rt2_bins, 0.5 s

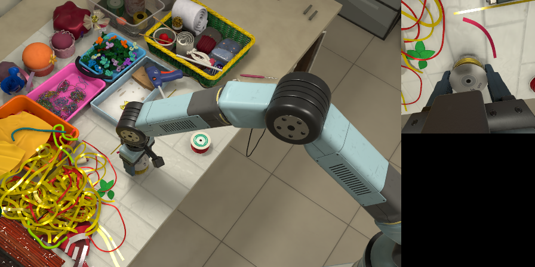R 552 654 61, 0 0 -100, 71 -70 0, 61. Camera -141 677 1450, 48 -13 -87, -15 -99 7

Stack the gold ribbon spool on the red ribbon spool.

0 130 121 140 128 128 128 102
